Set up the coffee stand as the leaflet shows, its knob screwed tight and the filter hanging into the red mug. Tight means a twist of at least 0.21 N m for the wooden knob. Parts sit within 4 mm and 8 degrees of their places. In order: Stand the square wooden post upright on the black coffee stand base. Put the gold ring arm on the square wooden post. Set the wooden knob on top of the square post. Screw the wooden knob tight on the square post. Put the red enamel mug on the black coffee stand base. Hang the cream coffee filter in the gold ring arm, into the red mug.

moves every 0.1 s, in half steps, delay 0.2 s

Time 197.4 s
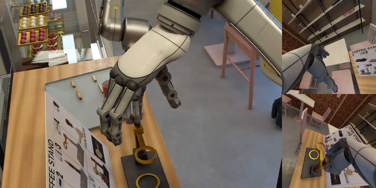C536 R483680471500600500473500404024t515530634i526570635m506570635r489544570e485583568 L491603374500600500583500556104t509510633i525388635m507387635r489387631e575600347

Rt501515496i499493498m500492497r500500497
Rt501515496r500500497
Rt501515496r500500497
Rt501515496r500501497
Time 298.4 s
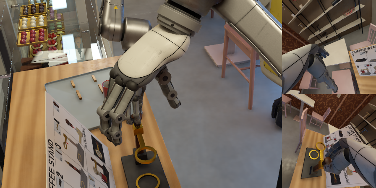C536 R483680471500600500473500404025t515529634i526569636m507571635r489543571e485583568 L491603375500600500583500556104t509510633i525388635m507387635r489387631e575600347

Rt502520494i498490497m500491497
Rt501514496i499493498m500494498r500500497
Rt501514496r500500497
Rt501514496r500500497
Rt501513496r500500497
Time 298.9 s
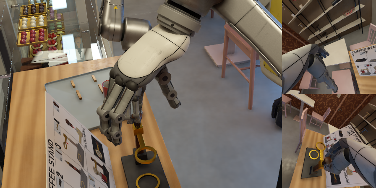C536 R483680471500600500473500404022t515531634i526569635m507570635r489543568e485583568 L491603375500600500583500556104t509510633i525388635m507387635r489387631e575600347

Rt500513496i499494498m499495498r500501497
Rt500506498i499497499m500497499r500500499
Rt500501500i500500501m501500500r500500502
Rt500499500i500501500m501501500
Rm500501500
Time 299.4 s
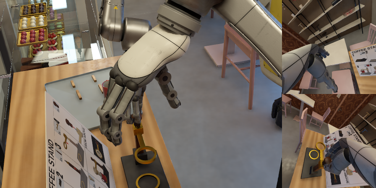C536 R483680471500600500473500404024t515529634i526569636m507570635r489543565e485583568 L491603374500600500583500556104t509510633i525388635m507387635r489387631e575600347

Ri500501499m500501500
Rt500499500i500502500m500501500
Rt499496500i500504500m500505500
Rm500504500
Ri500504500r500500501
Rt500499500r500500503
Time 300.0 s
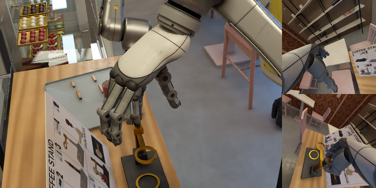C536 R483680471500600500473500404032t515526634i526573635m507575635r489544566e485583568 L491603374500600500583500556104t509510633i525388635m507387635r489387631e575600347

Ri500502500m499501500r500500504
hold
Rr500500502
hold
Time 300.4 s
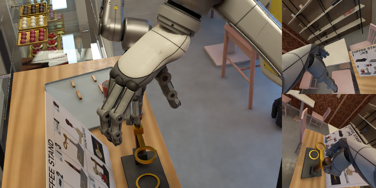C536 R483680471500600500473500404035t514525634i526576635m506576635r489544570e485583568 L491603374500600500583500556104t509510633i525388635m507387635r489387631e575600347

Rt500503500i500497500m500497500r500500501
Rt501504500i500496500m500496500
Rm500496500
Rt500503500i500496500m500496500
Rt500503500i500496500m500496500
hold
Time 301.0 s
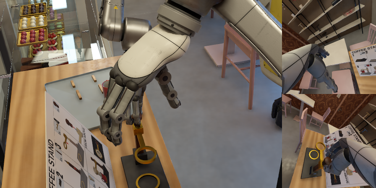C536 R483680471500600500473500404029t515528634i526572635m506573635r489544571e485583568 L491603374500600500583500556104t509510633i525388635m507387635r489387631e575600347

Rt500503499i499500499m500499499
Rt501513497i499496499m500495498r500500497
Rt502521493i498492497m500491496
Rt502522493i499490497m500490496r500500497
Rt502522493i499489497m500489496r500500497
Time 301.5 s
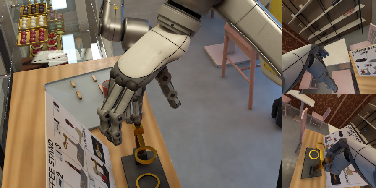C536 R483680471500600500473500404023t515531634i525570635m506570635r489544570e485583568 L491603375500600500583500556104t509510633i525388635m507387635r489387631e575600347

Rt501521493r500500497
Rt501521493r500500497
Rt501521493i498490497r500501497
Rt501520494i498491497m499490496r500501497
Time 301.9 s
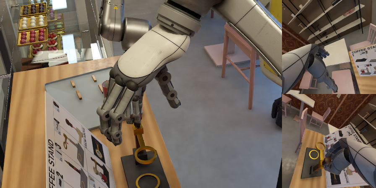C536 R483680471500600500473500404021t515531633i526568635m507569635r489544566e485583568 L491603375500600500583500556104t509510633i525388635m507387635r489387631e575600347

Rt500510498i499496499m500495499r500500499
Rt500501500i501500500m501500500r500499502
Rt500499500m500501500
Ri500501500
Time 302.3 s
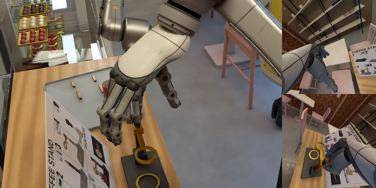C536 R483680471500600500473500404022t515531634i526569635m507569635r489544563e485583568 L491603375500600500583500556104t509510633i525388635m507387635r489387631e575600347

Rm500501500
Rt500500499i499502500m500501500
Rt499496500i500504500m500505500
Rt499496500
Ri500503500
Rt500499500i500502500r500500503
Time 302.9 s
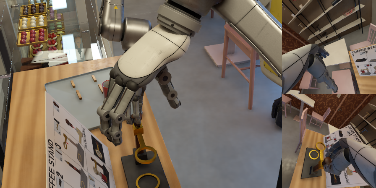C536 R483680471500600500473500404028t515528633i526571635m507572635r489543565e485583568 L491603374500600500583500556104t509510633i525388635m507387635r489387631e575600347

Ri500502500m500501500r500500504
Ri500502500r500500505
hold
hold
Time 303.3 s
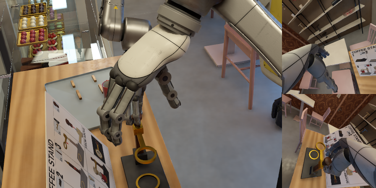C536 R483680471500600500473500404034t514525634i526575635m507576635r489543568e485583568 L491603374500600500583500556104t509510633i525388635m507387635r489387631e575600347

Rt500502500i500497500m500497500r500500501
Rt501504500m500496500
Ri500496500m500496500
Ri500496500m500496500
Rt500503500m500496500
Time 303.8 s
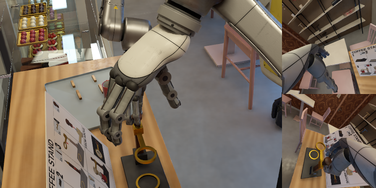C536 R483680471500600500473500404030t515528634i526573635m507573635r489543571e485583568 L491603374500600500583500556104t509510633i525388635m507387635r489387631e575600347

Ri500497500
Rt500499500i499501500m500499500
Rt500507499i499498500m500497499r500500499
Rt501515496i499494498m500493497r500500497
Rt502521494i499491497m500491496
Rt501519494m499491496r500500497
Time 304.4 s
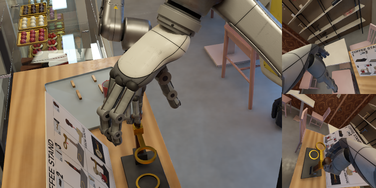C536 R483680471500600500473500404024t515530634i525570635m507570635r489543571e485583568 L491603374500600500583500556104t509510633i525388635m507387635r489387631e575600347

Rt501515496i499493498m499492497r500500497
Rt501515496r500500497
Rt501515496r500500497
Rt501515496r500501497
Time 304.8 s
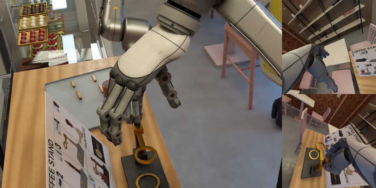C536 R483680471500600500473500404022t515531634i526569635m506569635r489543567e485583568 L491603375500600500583500556104t509510633i525388635m507387635r489387631e575600347

Rt500508498i499496499m500496499r500500499
Rt500501500i500501500m500500501r500500502
Rt500499500m500501500
Ri500501500
Rt500499500i500501500m500501499
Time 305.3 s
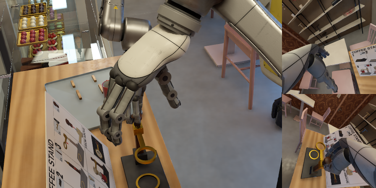C536 R483680471500600500473500404024t515530634i526570635m506570635r489544565e485583568 L491603375500600500583500556104t509510633i525388635m507387635r489387631e575600347

Rm500501500
Rt499497500i500504500m500504500
Rt499496499i500503500
Rt500497500
Ri500502500m500502500r500500502
Rm500502500r500500504
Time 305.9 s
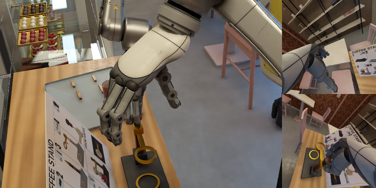C536 R483680471500600500473500404032t515526634i526574635m506574635r489544566e485583568 L491603374500600500583500556104t509510633i525388635m507387635r489387631e575600347

Ri500502500
Rm501501500r500500503
hold
Rt500503500i500498500m500497500
